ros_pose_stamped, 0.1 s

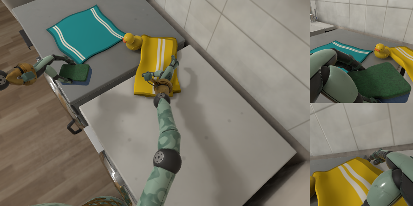R 682 -170 47, 66 60 -45, 69 -72 6, 81, tips 13 -31 89, 18 110 90, 3 111 91. L 537 100 131, 14 -73 -67, -99 -16 -4, 49, tips 13 -6 104, 18 -68 106, 4 -69 105. Camera 191 -200 710, 44 2 -90, 15 -99 6
right_pose: {position: {x: 0.6819, y: -0.1703, z: 0.0471}, orientation: {x: -0.785, y: -0.332, z: -0.494, w: 0.173}}
right_gripper: {position: 0.0806}
right_thumb: {thumb_x: 0.0125, thumb_y: -0.0311, thumb_z: 0.0892}
right_index: {index_x: 0.0179, index_y: 0.1101, index_z: 0.0896}
right_middle: {middle_x: 0.0029, middle_y: 0.1108, middle_z: 0.0912}
left_pose: {position: {x: 0.5371, y: 0.0999, z: 0.1307}, orientation: {x: 0.689, y: -0.599, z: 0.321, w: 0.251}}
left_gripper: {position: 0.0494}
left_thumb: {thumb_x: 0.0125, thumb_y: -0.0065, thumb_z: 0.1044}
left_index: {index_x: 0.0177, index_y: -0.0679, index_z: 0.1056}
left_middle: {middle_x: 0.0036, middle_y: -0.0690, middle_z: 0.1054}

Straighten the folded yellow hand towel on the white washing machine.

right_pose: {position: {x: 0.6782, y: -0.1698, z: 0.0348}, orientation: {x: -0.791, y: -0.318, z: -0.496, w: 0.165}}
right_thumb: {thumb_x: 0.0125, thumb_y: -0.0311, thumb_z: 0.0891}
right_index: {index_x: 0.0179, index_y: 0.1102, index_z: 0.0898}
right_middle: {middle_x: 0.0023, middle_y: 0.1102, middle_z: 0.0915}
left_pose: {position: {x: 0.5367, y: 0.1000, z: 0.1309}, orientation: {x: 0.689, y: -0.599, z: 0.321, w: 0.251}}
left_gripper: {position: 0.0348}
left_thumb: {thumb_x: 0.0133, thumb_y: -0.0108, thumb_z: 0.1044}
left_index: {index_x: 0.0177, index_y: -0.0661, index_z: 0.1055}
left_middle: {middle_x: 0.0040, middle_y: -0.0665, middle_z: 0.1046}
